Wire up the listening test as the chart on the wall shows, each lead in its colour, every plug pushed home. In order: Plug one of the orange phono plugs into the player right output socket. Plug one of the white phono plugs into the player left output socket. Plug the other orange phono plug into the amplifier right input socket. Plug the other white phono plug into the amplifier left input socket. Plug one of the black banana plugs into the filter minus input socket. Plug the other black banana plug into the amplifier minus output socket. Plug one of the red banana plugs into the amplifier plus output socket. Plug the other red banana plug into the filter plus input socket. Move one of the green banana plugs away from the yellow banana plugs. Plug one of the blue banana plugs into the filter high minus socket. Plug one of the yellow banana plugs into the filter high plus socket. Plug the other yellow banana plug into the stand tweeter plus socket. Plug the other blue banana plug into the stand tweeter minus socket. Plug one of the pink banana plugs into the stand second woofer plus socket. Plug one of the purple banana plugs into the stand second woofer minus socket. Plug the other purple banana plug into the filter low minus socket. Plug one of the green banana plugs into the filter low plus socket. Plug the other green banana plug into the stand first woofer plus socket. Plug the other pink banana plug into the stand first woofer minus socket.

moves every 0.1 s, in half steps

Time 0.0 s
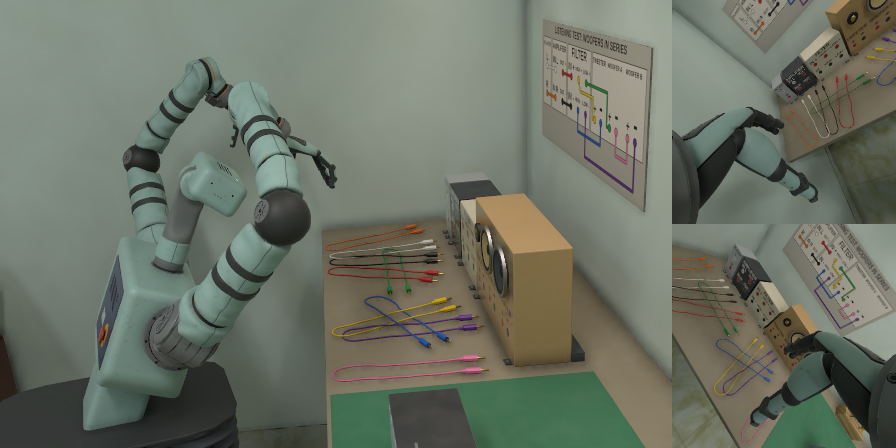C519 R473605616500600500595500531081t513490603i518589604m503590605e466596545 L434603722500600500405500469081t513510603i518411604m503410605e361610725

R498498497 L498496497
B504500495
B515501482
B529502466
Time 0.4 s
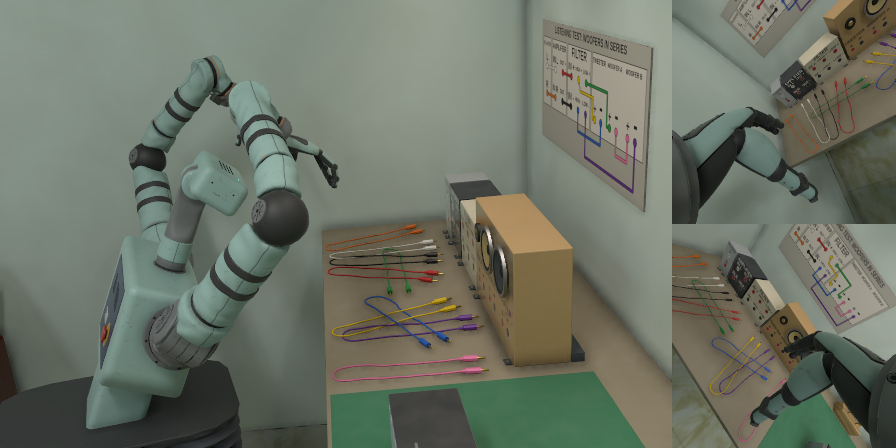C519 R474604614501600500596500529081t513490603i518589604m503590605e467596544 L438602720501600500404501471081t513510603i518411604m503410605e366610726

B540503452
B547503443
B550502440
B547502444
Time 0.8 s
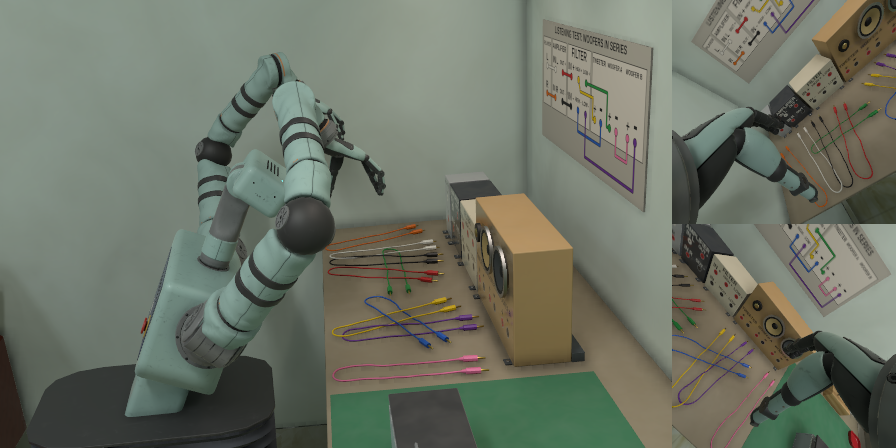C519 R499605601499600500599501511081t513490603i518589604m503590605e475597534 L483603712500600500401500489081t513510603i518411604m503410605e406610730

R489492493 B538502454
B527502468
B513501484
hold
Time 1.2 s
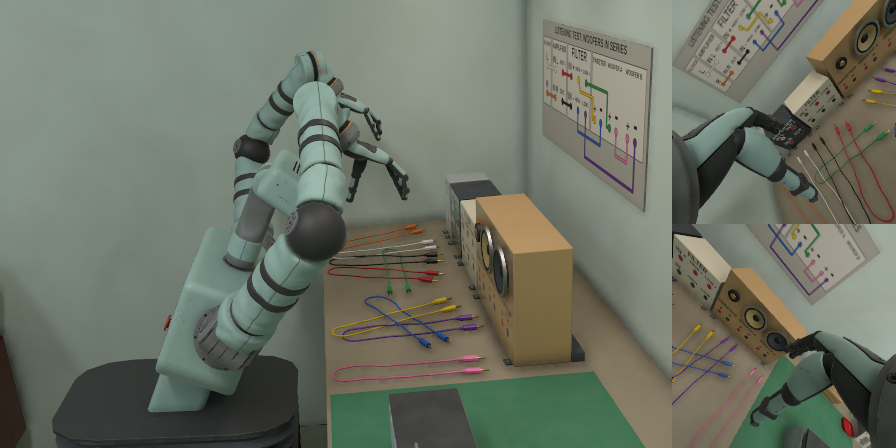C519 R507605593499600500600501503081t513490603i518589604m503590605e478596527 L500603705500600500400500497081t513510603i518411604m503410605e429610729

hold
hold
hold
hold
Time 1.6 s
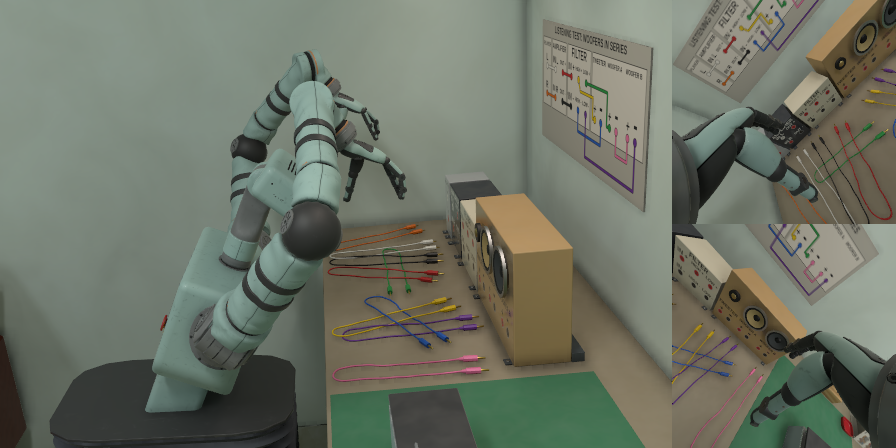C519 R506605593500600500600500503081t513490603i518589604m503590605e478596527 L500603705500600500400500497081t513510603i518411604m503410605e430610729

L499498498
hold
hold
hold
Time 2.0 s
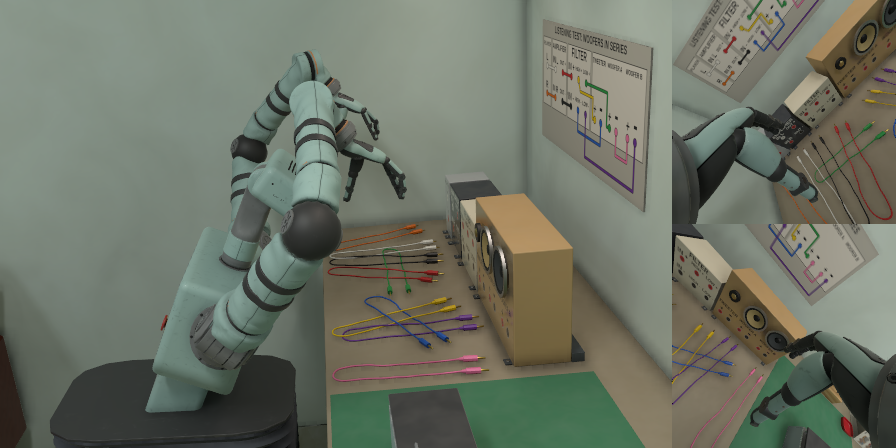C519 R505605593500600500600500503081t513490603i518589604m503590605e478596527 L499603705500600500400500497081t513510603i518411604m503410605e430610729

hold
R496490498e494492499 L496490498e495490497
R492478499e481474495 L490476497e481472492
R488464497500500497500e474458493 L488464497500500497500e471454489
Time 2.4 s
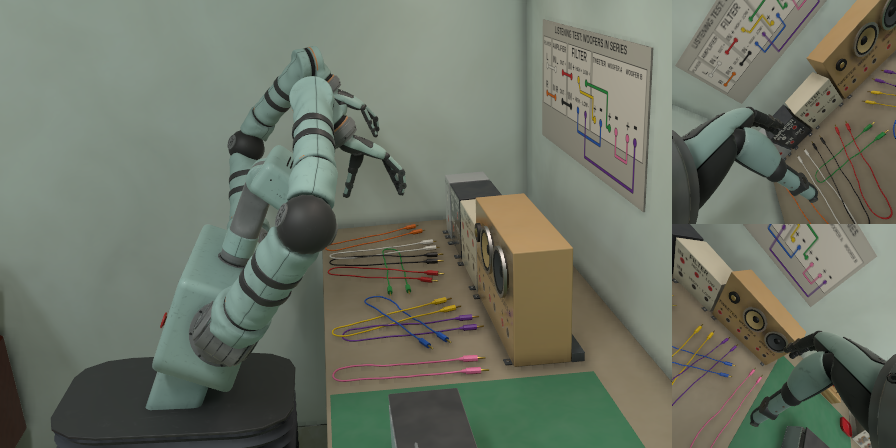C519 R505602593500600500600500503081t513490603i518589604m503590605e476593527 L499600705500600500400500497081t513510603i518411604m503410605e427608728

R489454496e472450494 L488456497e470440491
R493448498e472444497 L492448499e473430485
R498446497e474444500 L497446500e476428483
R500450497e479448499 L500450497e480434485
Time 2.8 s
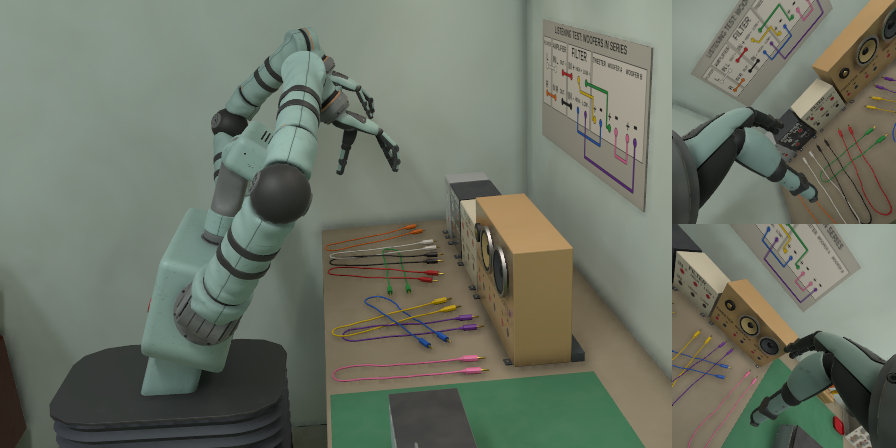C519 R503590593501600500600499503081t513490603i518589604m503590605e468580526 L497588705501600500400501497081t513510603i518411604m503410605e420593725

R502456499e483452498 L500456497e484440492
R499460498e486452498 L499456498500500497500e483442495
R498458497500500497500e485452497 L497458500e483442495
R499456498e484452500 L496458498e487442493
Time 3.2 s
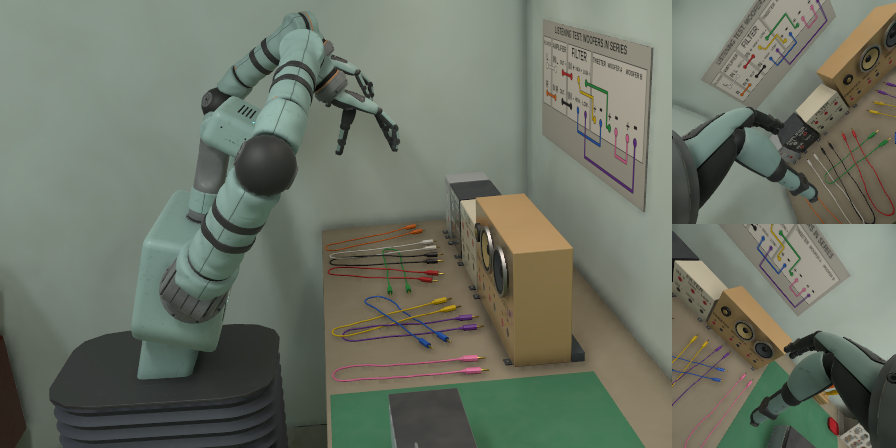C519 R504581593501600500600499503081t513490603i518589604m503590605e464569526 L497579705501600500400501497081t513510603i518411604m503410605e416579723

R499458498e486454501 L498456497e491442492
R500460497e488456501 L499458498500500500500e493444491
R500462497e490458500 L502462499e492448493
R500460497e488456501 L502460499e492446493
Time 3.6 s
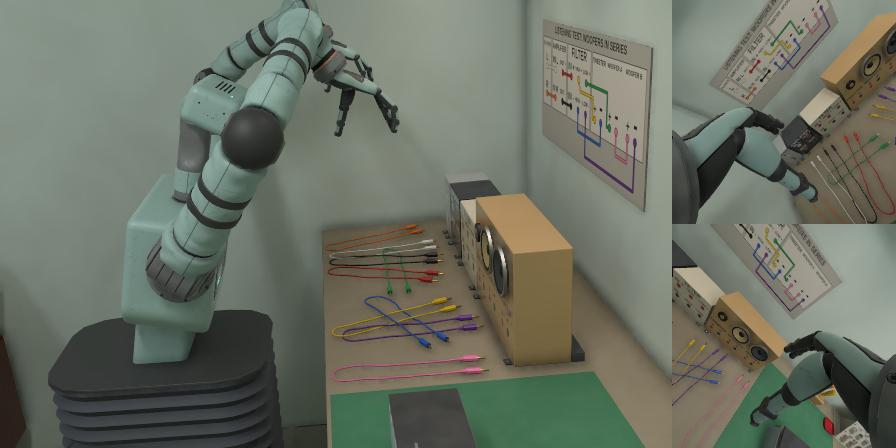C519 R504572593501600500600499503081t513490603i518589604m503590605e461558526 L498570705501600500400501498081t513510603i518411604m503410605e413567721

R499458498501500502500e487454503 L499458498e493444491
R499460498e488456504 L499458498e494446492
R500462497e490458503 L500460497500500500500e497448492
R503464498e490458503 L500462497e497450492
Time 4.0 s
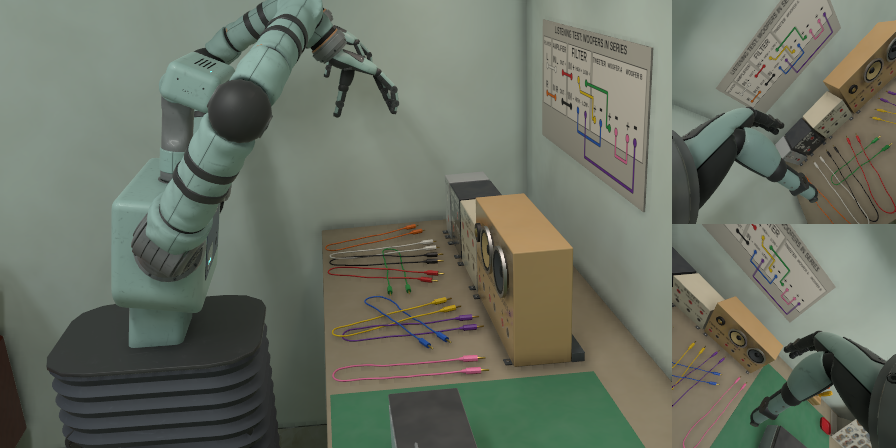C519 R504564593500600500600500503081t513490603i518589604m503590605e457548526 L498563705501600500400501497081t513510603i518411604m503410605e412554719

R503468498500500500500e492460503 L502466499e496452495
R502474499e494462499 L502474499500500500500e496456498
R502484499500500500500e497476500 L502486499e500472500
R500496497e500492500 L502496499500500500500
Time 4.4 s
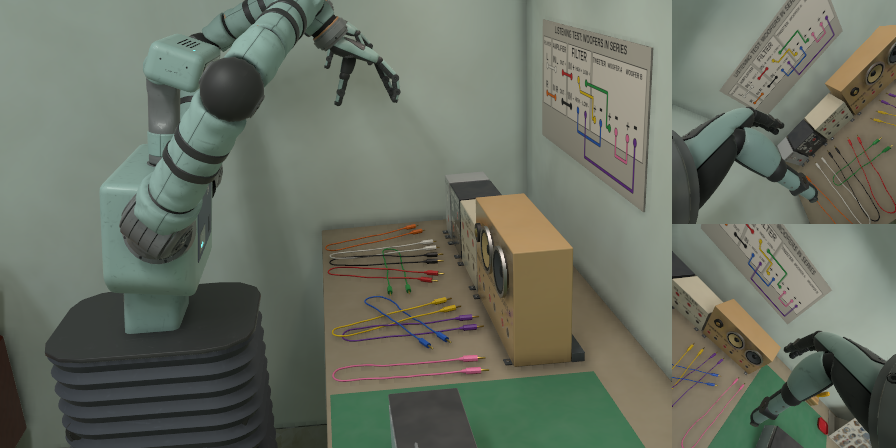C519 R505560593500600500600500503081t513490603i518589604m503590605e456540526 L499558705500600500400500497081t513510603i518411604m503410605e411545718

hold
hold
hold
hold
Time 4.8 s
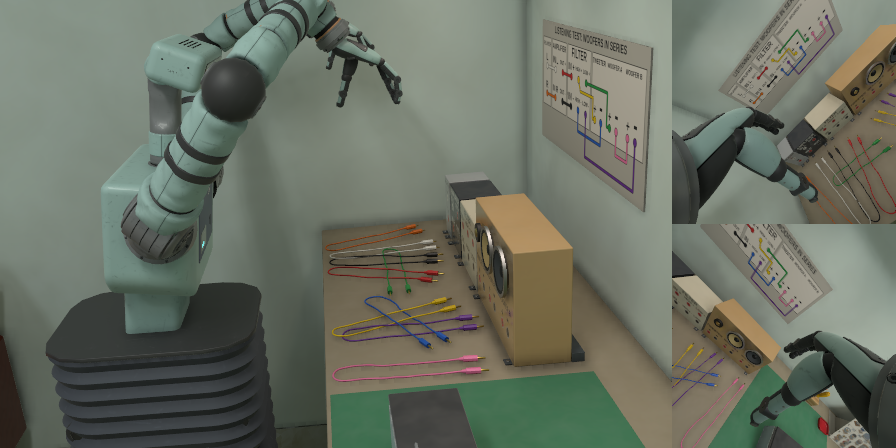C519 R506560593500600500600500503081t513490603i518589604m503590605e456540526 L500558705500600500400500497081t513510603i518411604m503410605e411545718

hold
Li499500500m500511500
R499496498 Li497500500m500533492
Li496500500m501548473
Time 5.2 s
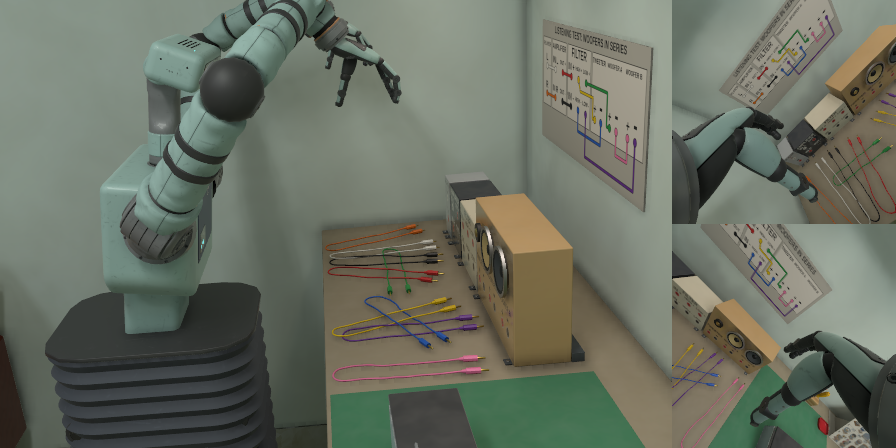C519 R506560593500600500600500503081t513490603i518589604m503590605e456540526 L499558705500600500400500497081t513510603i517411604m503423605e411545718

Li496500500m502541461
Lm502522465
hold
Lm500501493
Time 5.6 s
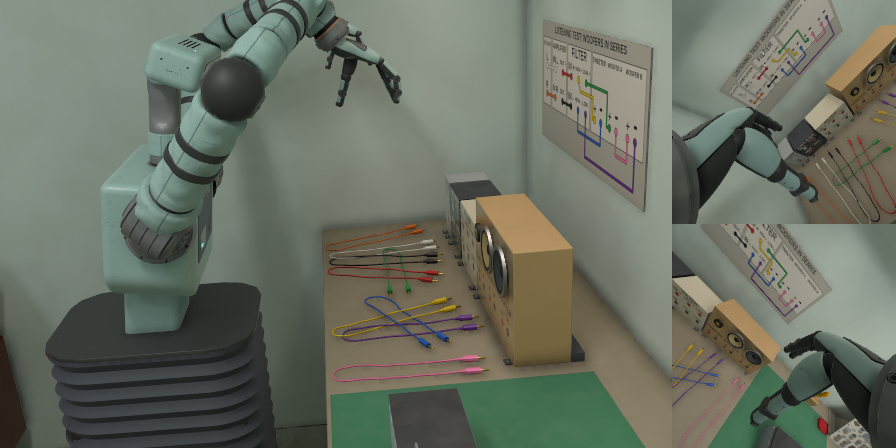C519 R506560593500600500600500503081t513490603i518589604m503590605e456540526 L499558705500600500400500497060t513511603i513412604m505464564e411545718

Lm500500498
L497496500
L504496512503496495500
L517500538509488488500
L527502570514482479500e493506508
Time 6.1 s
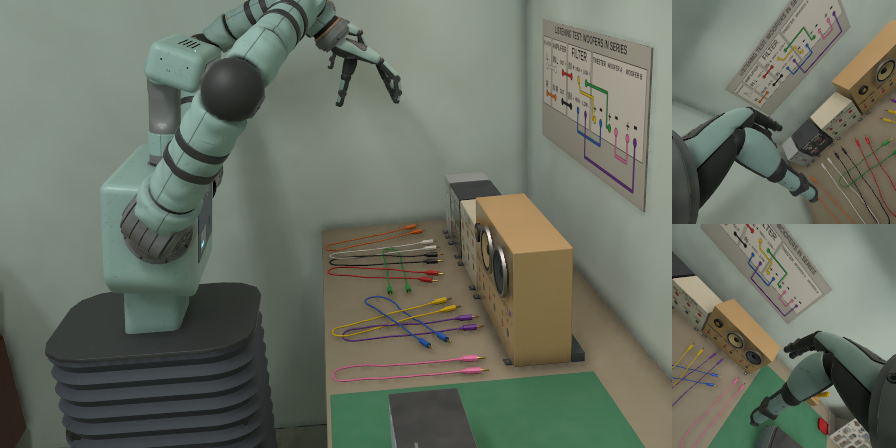C519 R506560593500600500600500503081t513490603i518589604m503590605e456540526 L501558709504600503400504493060t513511603i513412604m505463563e411546719

L535502600525480470500e487508510
L538498623536480464500e485512514
L534496634542482462500e484516518
L527496631549488462500e483518521
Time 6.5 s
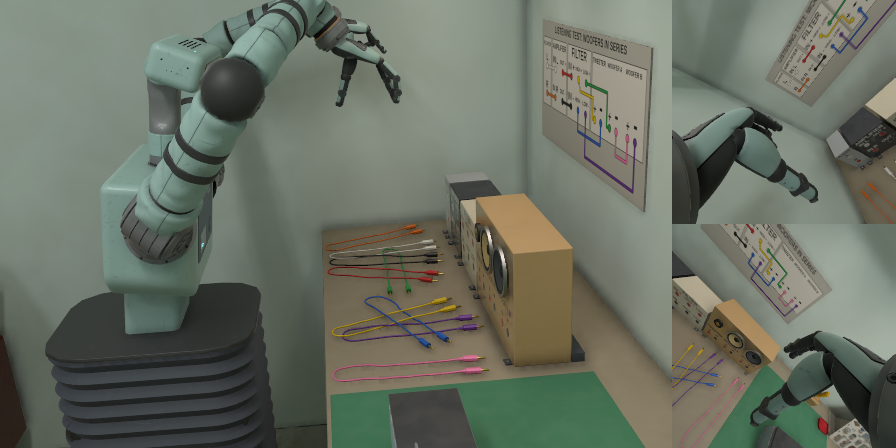C519 R506560593500600500600500503081t513490603i518589604m503590605e456540526 L511559736526593528406531483060t513511603i513412604m505463563e408549723

L521498618555498467500e485520520
L516502595554506475500e488518517
L511506570550512483500e490516516
L506508546544514488500e491514512
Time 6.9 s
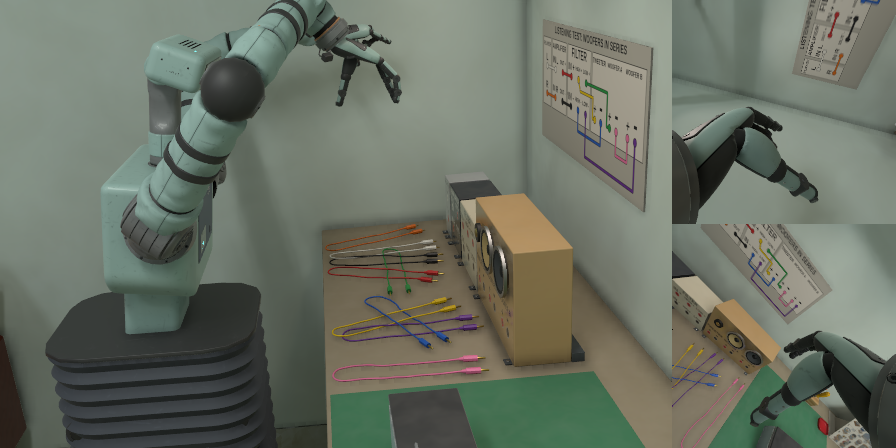C519 R506560593500600500600500503081t513490603i518589604m503590605e456540526 L516559759544569558414551503060t513511603i513412604m505463563e404553727

L504510528533514494500e495512509
L501508512522510498500e499508508
L498502504e501504504
L497498500
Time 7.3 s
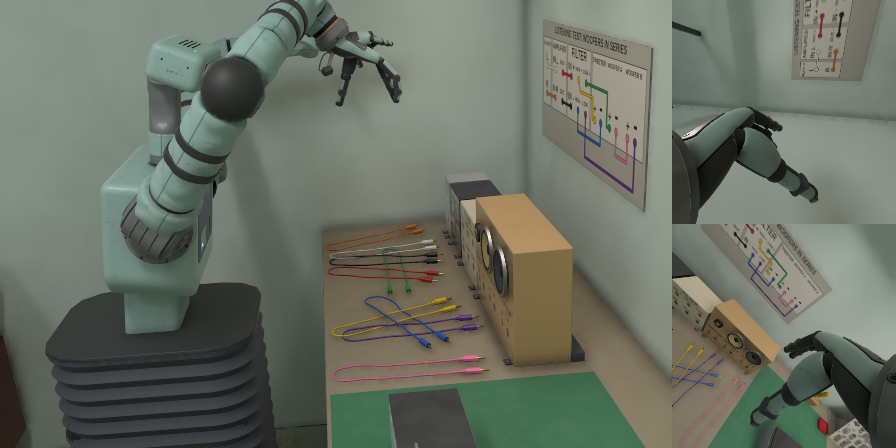C519 R506560593500600500600500503081t513490603i518589604m503590605e456540526 L517561764550557565416552518060t513511603i513412604m505463563e403555728

hold
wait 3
L495494497
L493492495
hold
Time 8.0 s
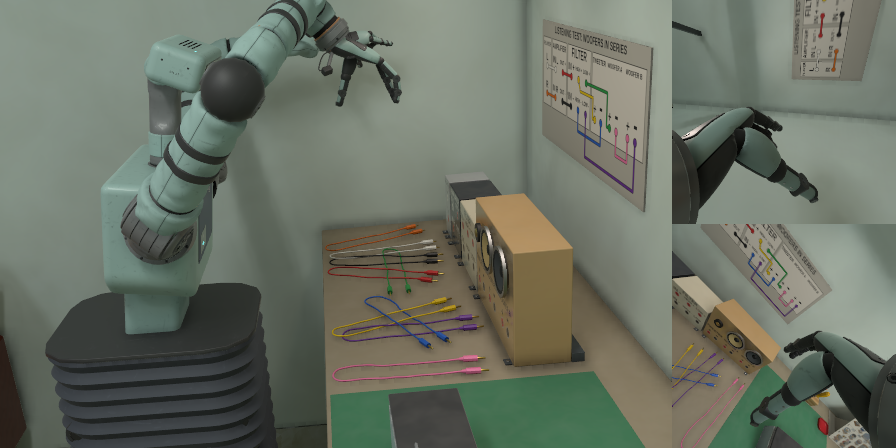C519 R506560593500600500600500503081t513490603i518589604m503590605e456540526 L517561763550557565416552518060t513511603i513412604m505463563e403555728

hold
hold
L498496497502500499500
L497496500504500499500
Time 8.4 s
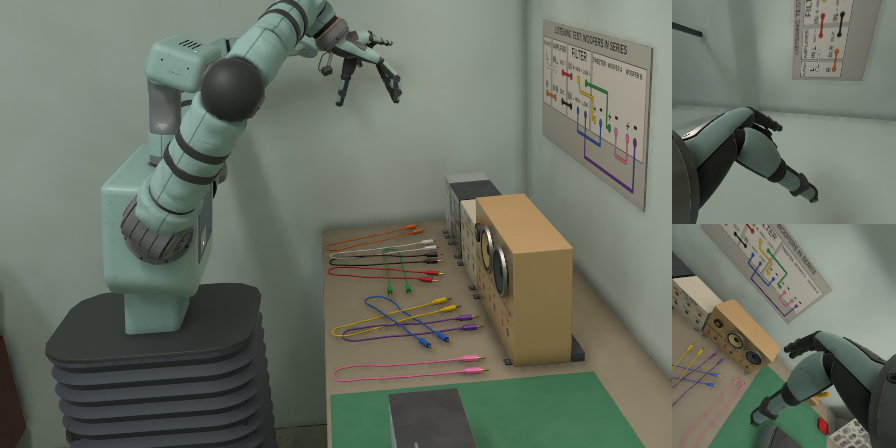C519 R506560593500600500600500503081t513490603i518589604m503590605e456540526 L517561763550557565417552518060t513511603i513412604m505463563e403555728

L498498507507502499500
L498500514513504500500
L498506520520504502500
L498510524525506503500
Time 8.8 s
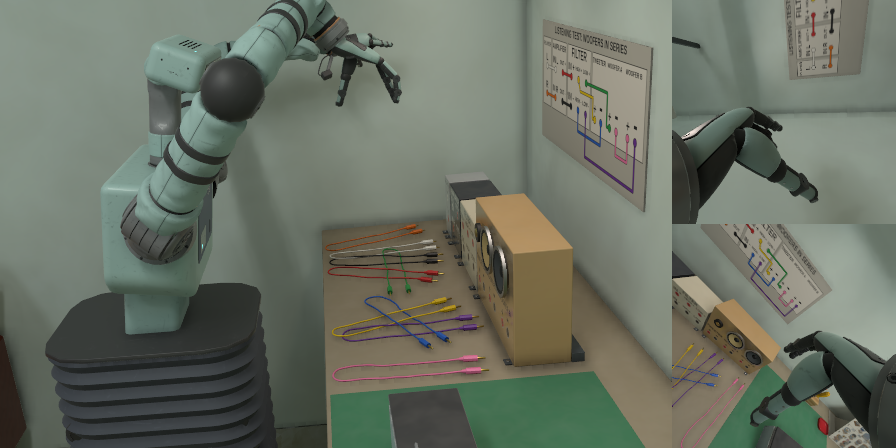C519 R506560593500600500600500503081t513490603i518589604m503590605e456540526 L517562767551549570417548527060t513511603i513412604m505463563e403556729

L503516526532510503500
L505524526538512506500
L510532523543514510500
L515544516550518512500
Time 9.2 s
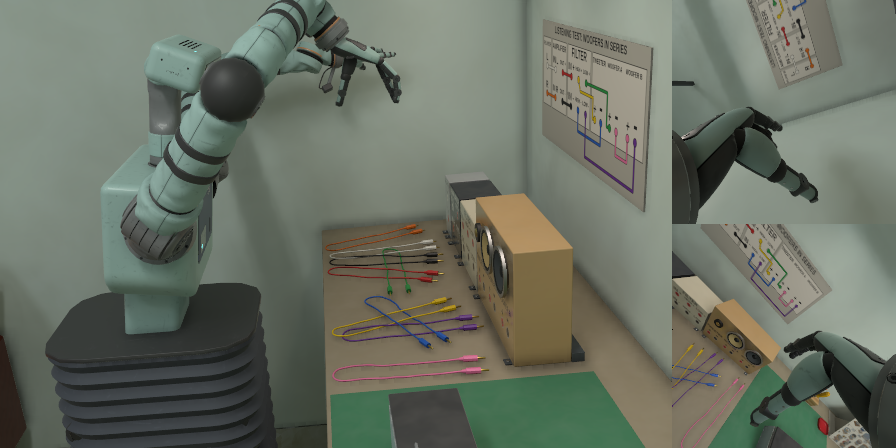C519 R506560593500600500600500503081t513490603i518589604m503590605e456541526 L519567773556532576418535545060t513511603i513412604m505463563e404562734

L519556505554524517500
L523568494557530521500
L528582483563534525500
L529598469565540528500e530544522
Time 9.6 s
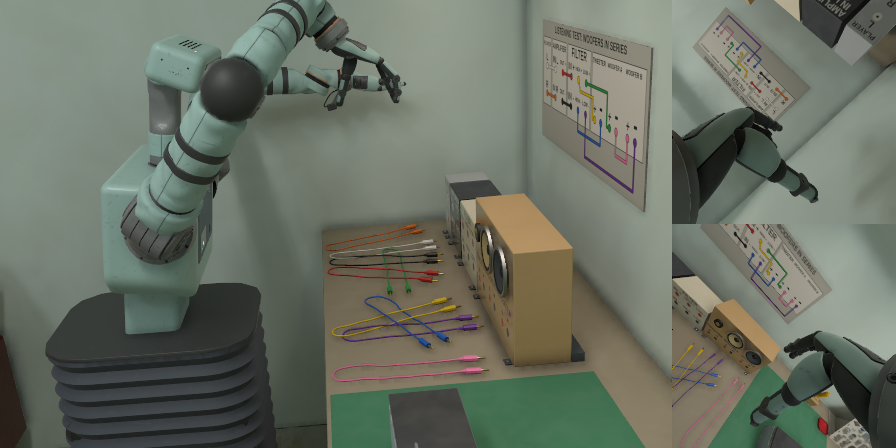C519 R506560593500600500600500503081t513490603i518589604m503590605e456541526 L526585772572506569432490572060t513511603i513412604m505463563e408571739

L530614457566544532500e533544520
L528628445570550537500e539542518
L520636438570556541500
L511642433572560543500
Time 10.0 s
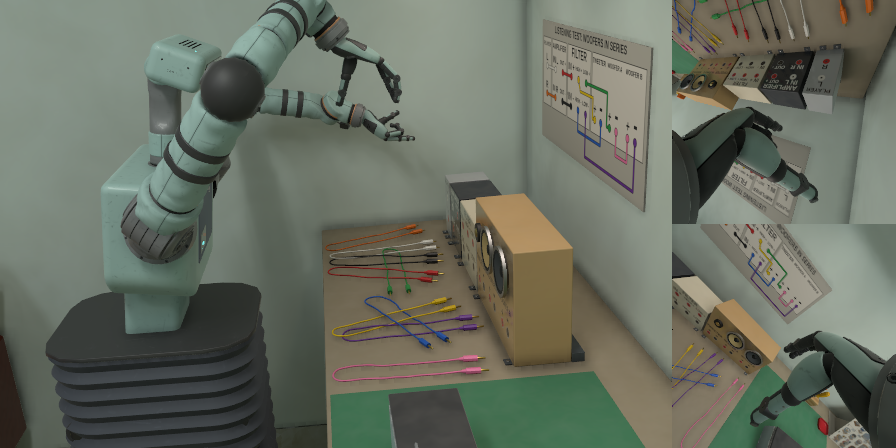C519 R506560593500600500600500503081t513490603i518589604m503590605e455540526 L533610760591500541467442574060t513511603i513412604m505463563e416580743

L501646436573562545500e549534505
L491640443574564546500e556526500
L484630454575564548500e555522495
L477620470574562549500e559520492
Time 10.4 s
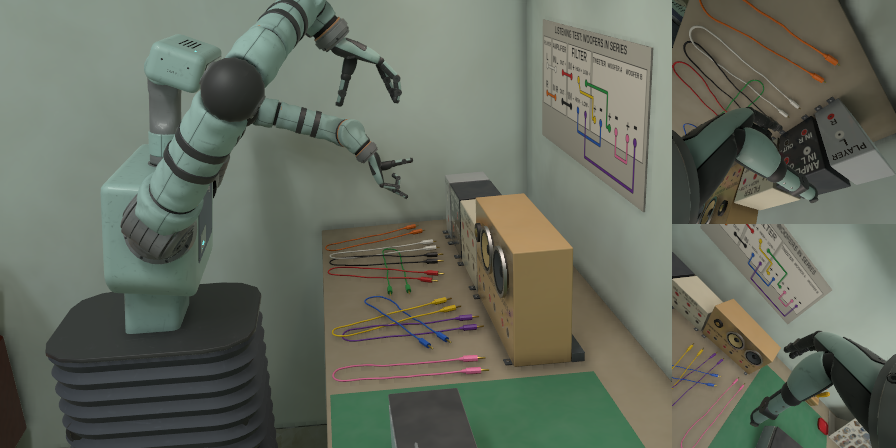C519 R506560593500600500600500503081t513490603i518589604m503590605e455540526 L532643747597523498522408531060t513511603i513412604m505463563e426586743

L475602487574560546500e557514488
L474582503574558543500e555508485
L477562516573554542500
L483540526571548539500
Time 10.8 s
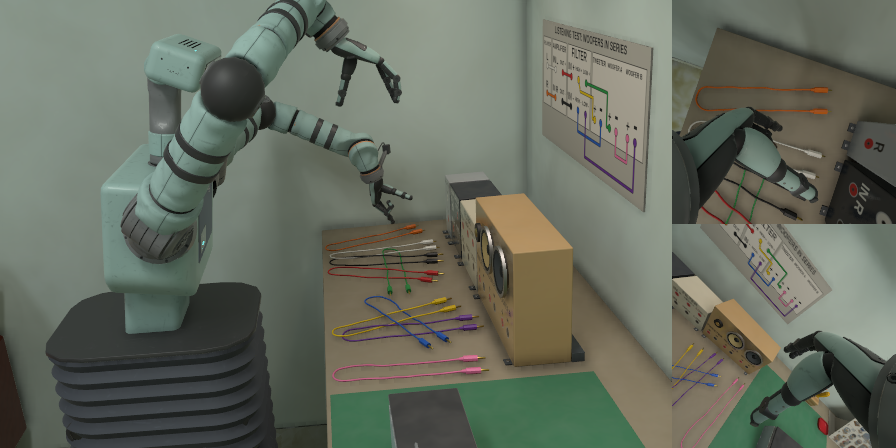C519 R506560593500600500600500503081t513490603i518589604m503590605e455540526 L526665746578560481551422463060t513511603i513412604m505463563e437588740

L490520533568544535500
L499502534565538531500e546496477
Re503500500 L506490533560534524500e541492478
L509480531553528519500e534494479
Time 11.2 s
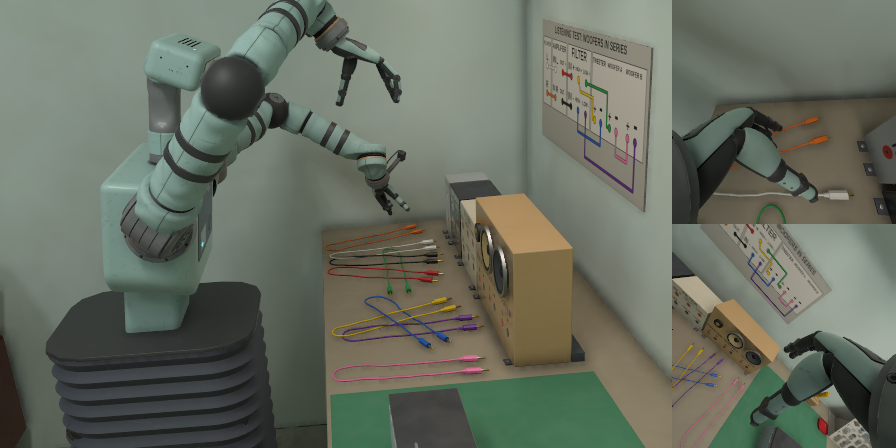C519 R506560593500600500600500503081t513490603i518589604m503590605e455540526 L525667755554584497544469415060t513511603i513412604m505463563e446587737

L510476525545522515500
L510474520539518510500
L510476515531514507500
L506482508521510507500
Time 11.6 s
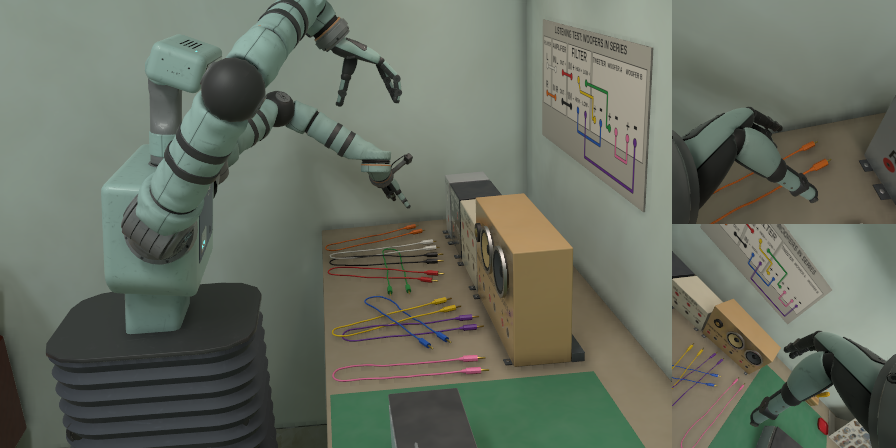C519 R506560593500600500600500503081t513490603i518589604m503590605e455540526 L527663760548587512534494406060t513511603i513412604m505463563e450586734

L502488503512504503500
hold
hold
L499508498500500500500t500497501i500503501
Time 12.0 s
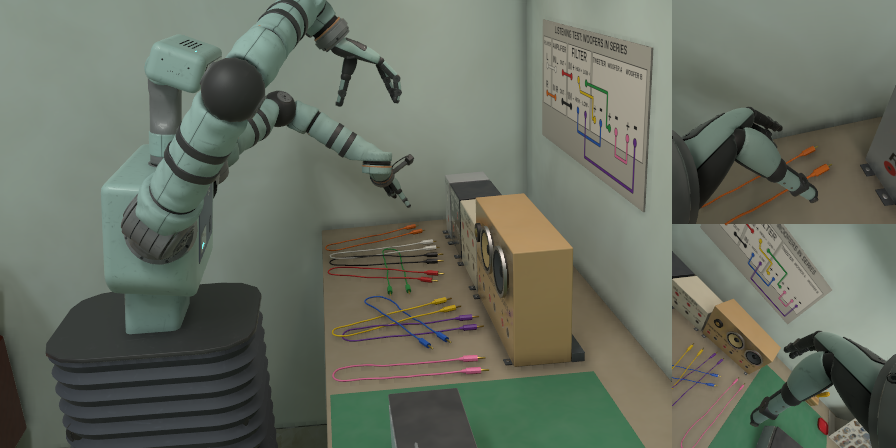C519 R506560593500600500600500503081t513490603i518589604m503590605e455540526 L527662761547587516532500405060t513511603i513412604m505463563e451586733

L499522498t500492501i500508499
L499540498t500490498i500512493
L499554498t500488493i500512489
L499560498t500488487i500510487
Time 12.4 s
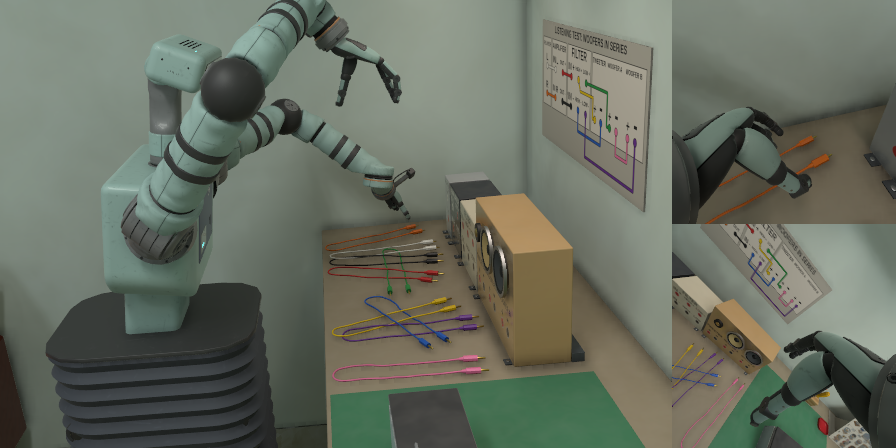C519 R506560593500600500600500503081t513490603i518589604m503590605e455540526 L528674761547587516532500405040t513498601i513427597m505463563e454591732

L499556498t500490488i500510492
L498542497t500489492i501510496
L498524497t500490496i501510499
L497508500t501490499i501505500
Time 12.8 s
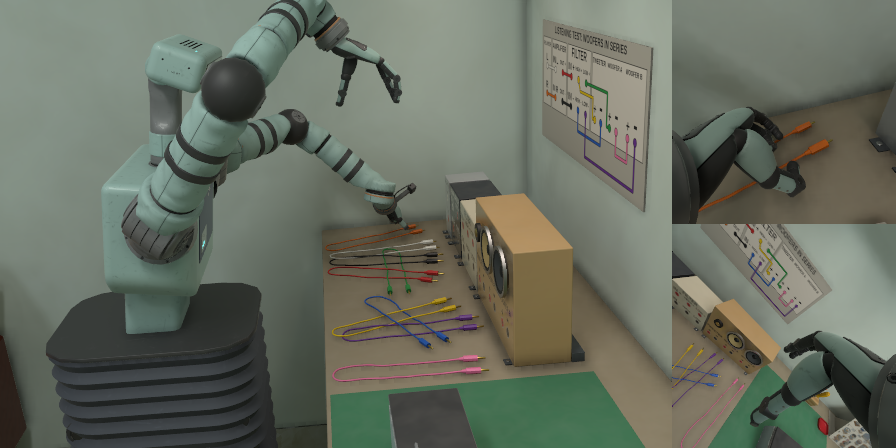C519 R506560593500600500600500503081t513490603i518589604m503590605e455540526 L528682761547587516532500405021t513485591i514439591m505463563e458597731

L496500498t501491500i500505500
L498496497t500499500i500502499
Lt500496498i501509497m500500498
Lt500503499i500502500m500500499
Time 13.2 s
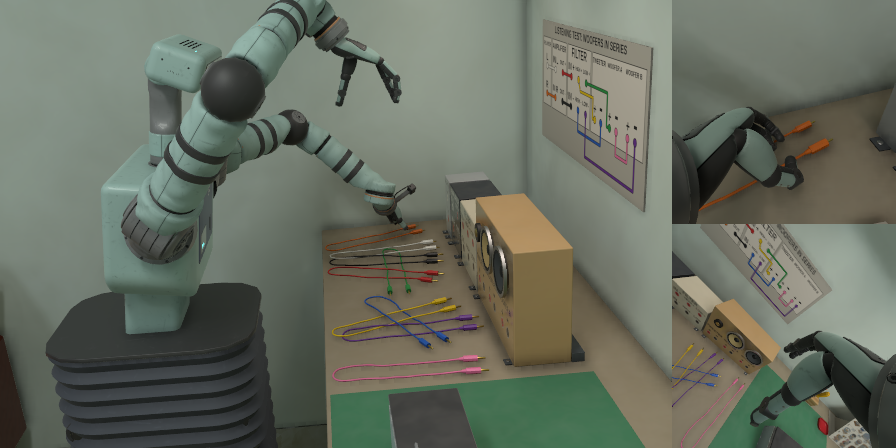C519 R506560593500600500600500503081t513490603i518589604m503590605e455540526 L528683761547587516532500405013t514479590i515445590m505463562e458598730

Lt501498500m500500501
Lt500496500i500503500m500500501
L499496498t501488496i502511495m500500498
Lt500499500i500499500m500499500
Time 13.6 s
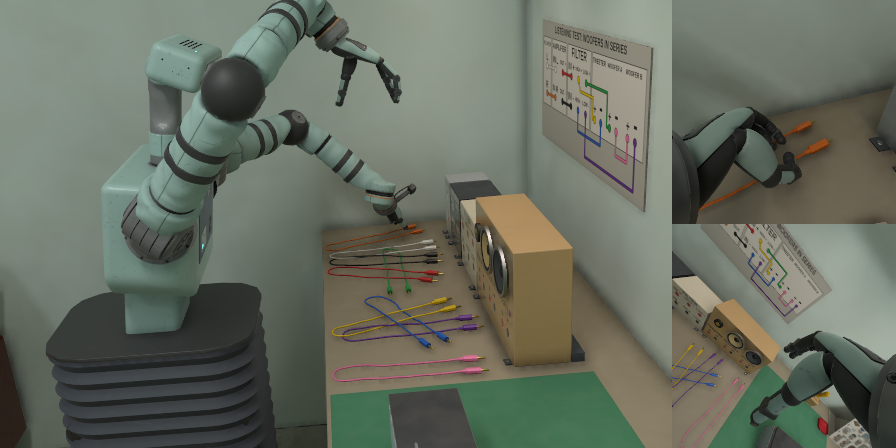C519 R506560593500600500600500503081t513490603i518589604m503590605e455540526 L528683761547587516532500405004t514473588i516451589m505464561e458598730

L499494498i499495502m500500501
hold
hold
L507502502
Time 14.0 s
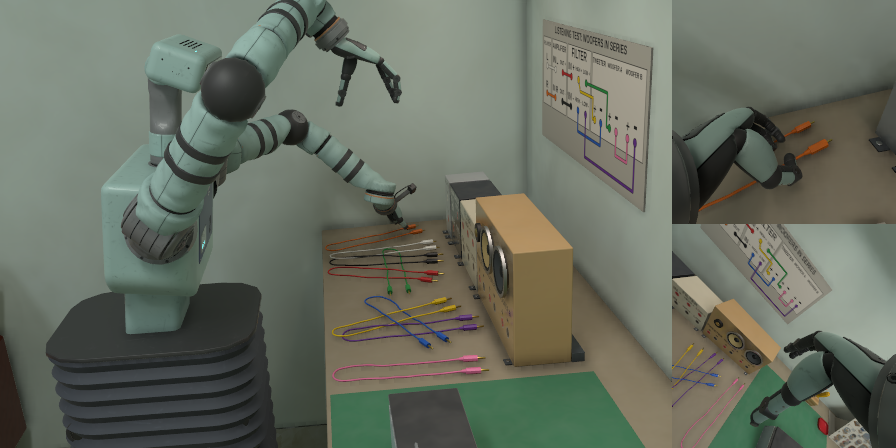C519 R506560593500600500600500503081t513490603i518589604m503590605e455540526 L528683762547587516532500405011t514477590i514444592m505464563e458598730

L518508506
L527512509
L531516511
L526520507
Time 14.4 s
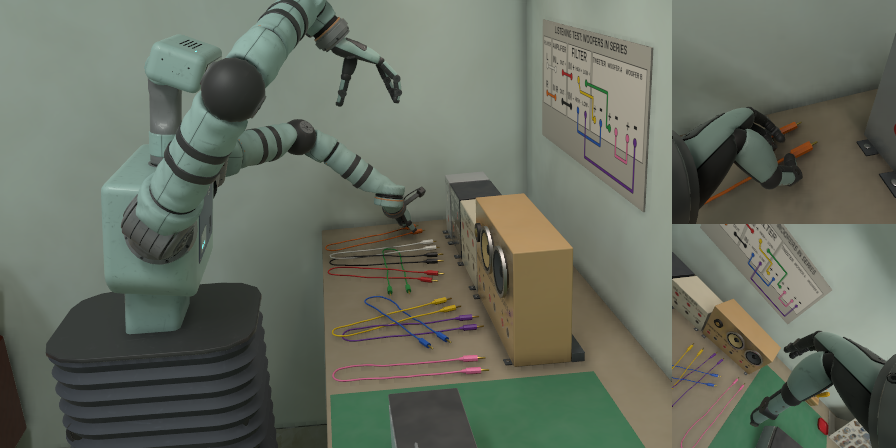C519 R506560593500600500600500503081t513490603i518589604m503590605e455540526 L535687764547587516532500405012t514478590i514444592m505464563e462604727

L517520505
L507514502
L500510500
hold
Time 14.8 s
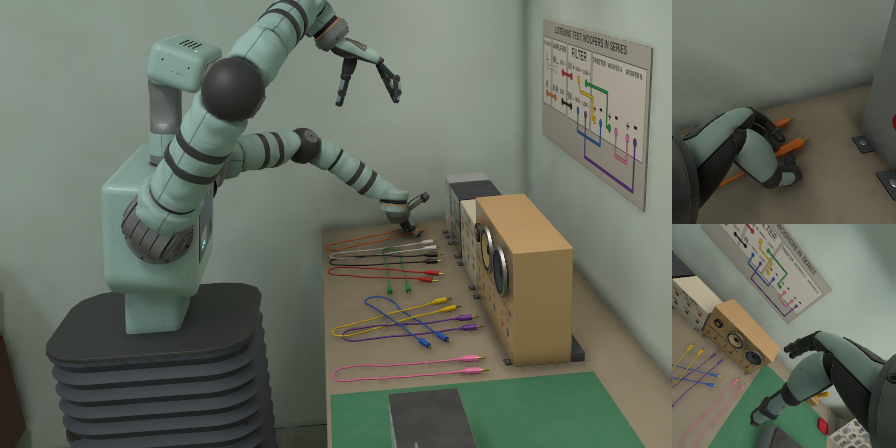C519 R506560593500600500600500503081t513490603i518589604m503590605e455540526 L537690765547587516532500405012t514478590i514444591m505464563e465609724

hold
R499498498
Lt500500501
Lt500498501i500502501
Lt500495500i500505500
L499500498
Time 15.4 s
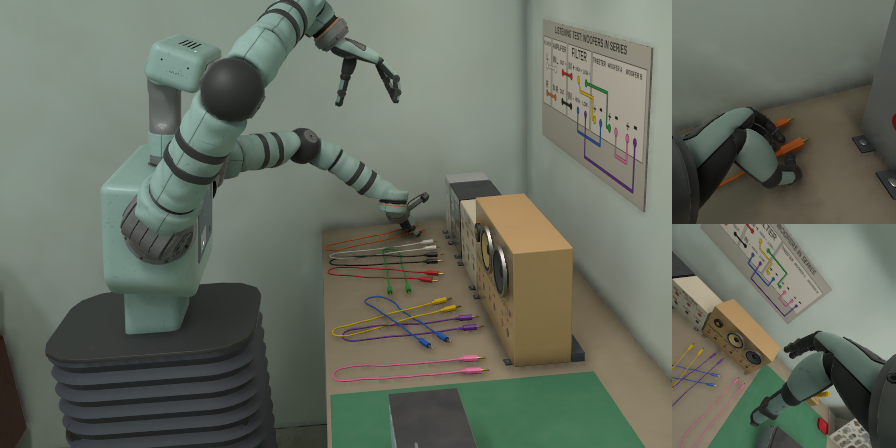C519 R506560593500600500600500503081t513490603i518589604m503590605e455540526 L537690765547587516532500405011t514477591i514444592m505464563e465609724

Li501505500
Li501505500
hold
Li500501500
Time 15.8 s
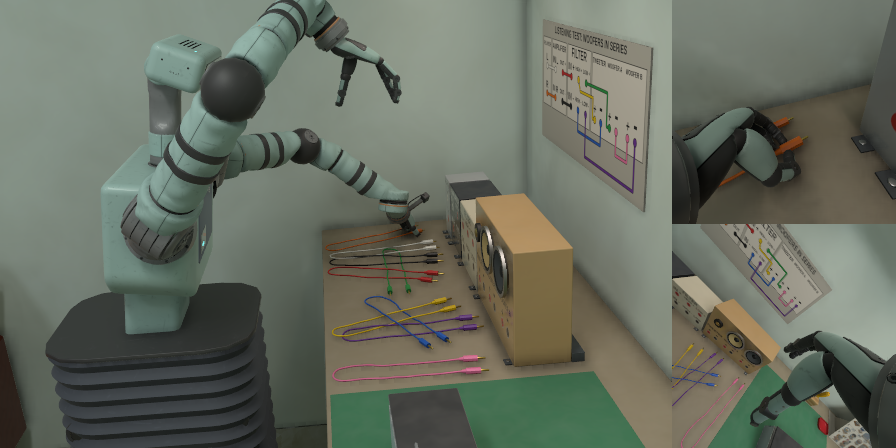C519 R506560593500600500600500503081t513490603i518589604m503590605e455540526 L537690765547587516532500405004t515473590i516451592m505464563e465609724

Lt500498499i500503498m500500499
Lt500493497i501507496m500500497
Lt501490495i502510494
Lm500500497
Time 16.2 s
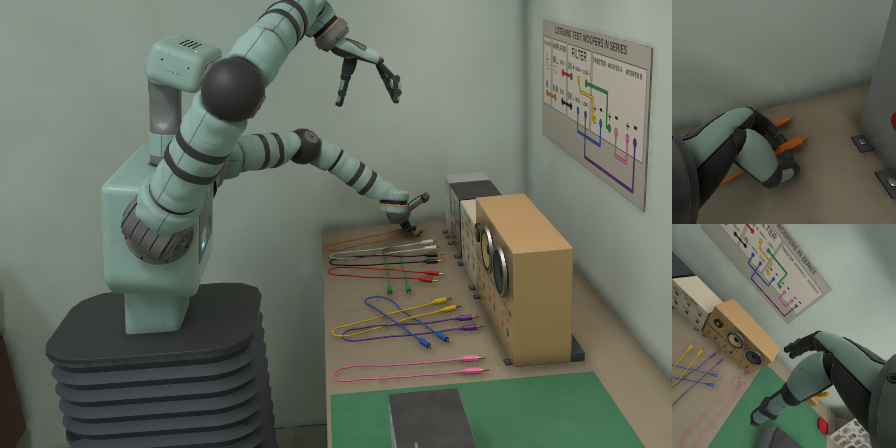C519 R506560593500600500600500503081t513490603i518589604m503590605e455540526 L537691765547587516532500405002t515472589i516452590m505464560e465609724

Lt501489495i502510495m500500497
hold
Lm500500497
L496496498i501511494
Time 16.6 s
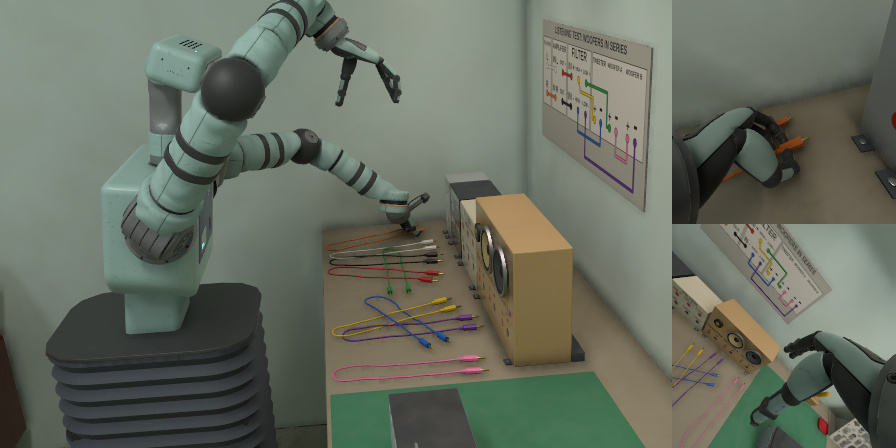C519 R506560593500600500600500503081t513490603i518589604m503590605e455540526 L537691765547587516532500405002t515472589i517452591m505463558e465609724

L498484497
L500468497502502499500t501491496i501509495m500500498
L504450492502508499500t501495498i501505498m500500498
L509442485500516500500t501496499i501504499m500500498
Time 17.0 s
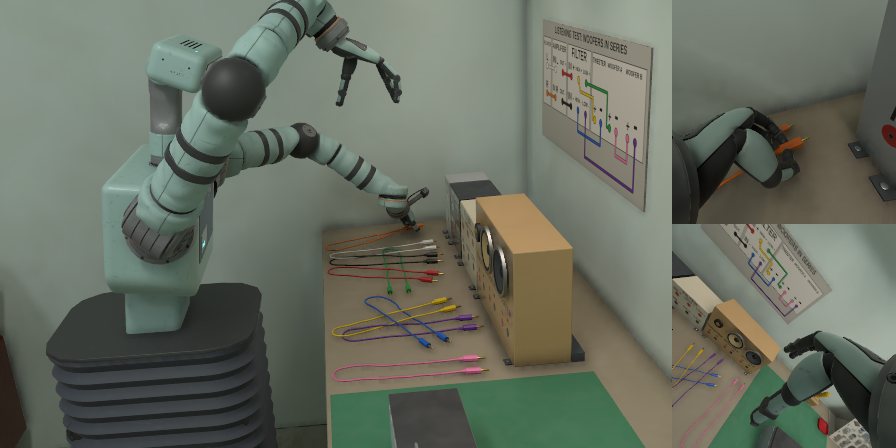C519 R506560593500600500600500503081t513490603i518589604m503590605e455540526 L537685764548586515530500404002t515472589i517453591m505463555e463604726

L517452479500524500500i500505498m500499498
L524470476500530500500
L533486477498528501500i500505497
L538496480500524500500
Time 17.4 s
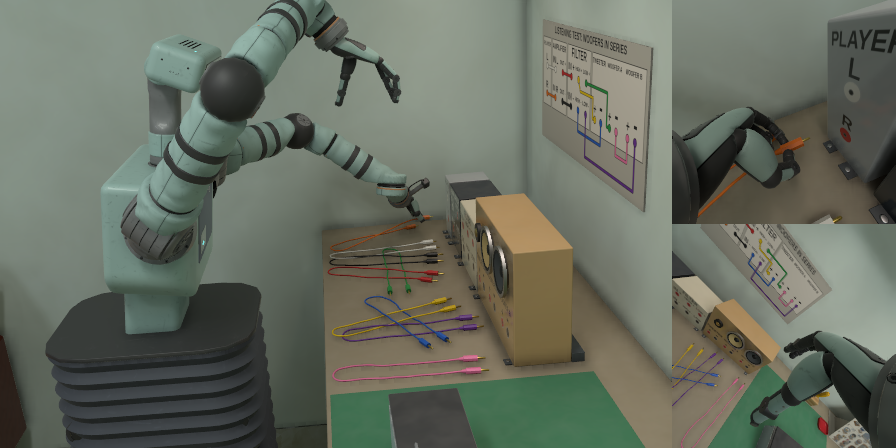C519 R505560593500600500600500503081t513490603i518589604m503590605e455540526 L542679760549587507512501401003t515472590i516452592m505463553e462600727

L533502487499514498500t501494498
L525502493499506498500t501493497i501506496
L512498499t501495498i501504498
L502496499
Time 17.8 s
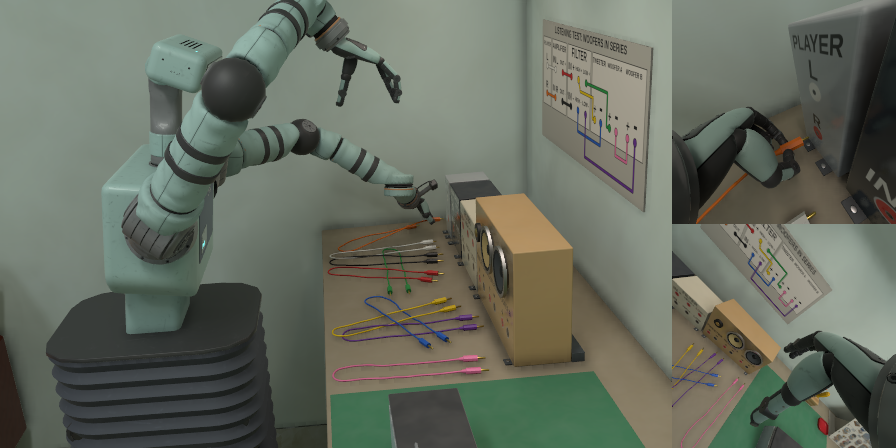C519 R506560593500600500600500503081t513490603i518589604m503590605e455540526 L549680758550587501503500400003t515472590i515452591m505462553e465603725

hold
Lt500495498
L498496497
L503496495
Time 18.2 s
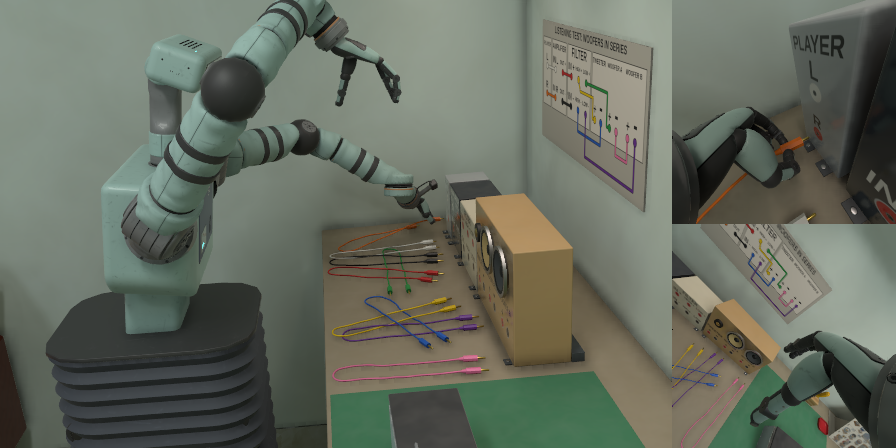C519 R506560593500600500600500503081t513490603i518589604m503590605e455540526 L549680758550587501503500400003t515472590i516452592m505462553e465604725

L509494495
L508494497
L506494498
L506496498
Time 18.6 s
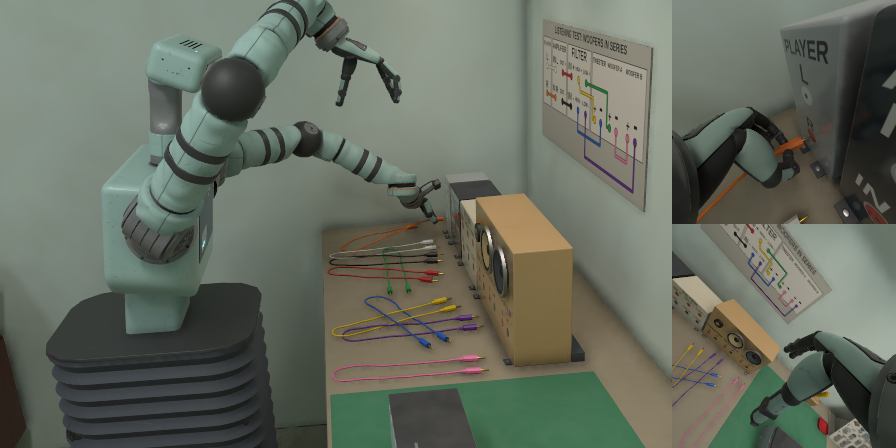C519 R506560593500600500600500503081t513490603i518589604m503590605e455540526 L551680757550587501503500400003t515472590i516452592m505462553e466605723

L504496499
L503496498
L506496498
L508496497
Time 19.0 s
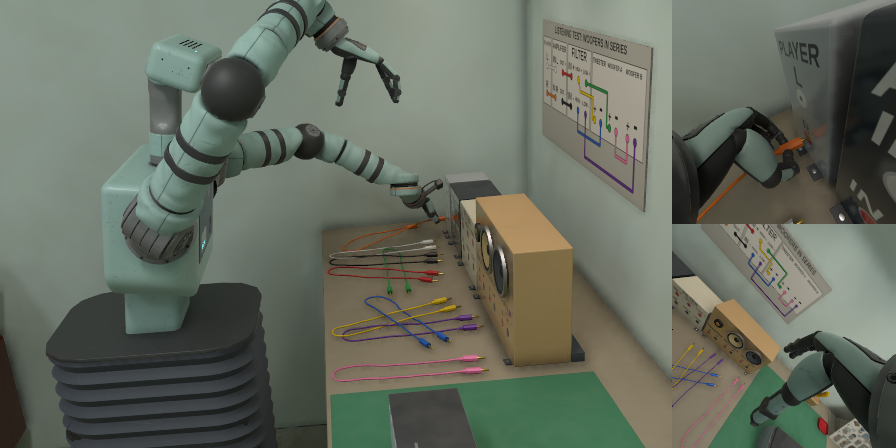C519 R506560593500600500600500503081t513490603i518589604m503590605e455540526 L553680758550587501503500400003t514472590i516452592m505462553e467606722

L508494497t502494498i501506497
Lt502493497i501508495
Lt502492497i501509495
Lt502491496i502509495
